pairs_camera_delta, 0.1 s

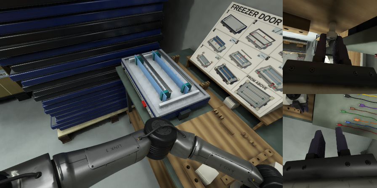R 331 306 48, 27 41 87, 72 52 -46, 25. L 278 390 429, -44 83 35, 65 56 -51, 18. Base. Head 44 48. Camera 623, 0 -67 -74

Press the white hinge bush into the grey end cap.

L: position x=+0 y=-3 z=-3 grip=-18 | base forward=+0 left=+0 turn_left=+0.0 | head pan=-0.1 tilt=+0.0
